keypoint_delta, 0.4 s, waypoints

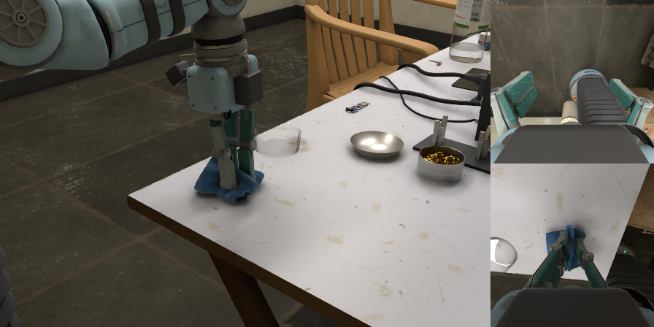R -14 363 687, 9 99 -6, -57 0 -82, 11. L -354 145 1204, 0 100 0, 74 0 -67, 120. Camera 395, 0 45 89, 100 0 0

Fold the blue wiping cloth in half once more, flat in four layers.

R500498500497501496503501504 L500500500
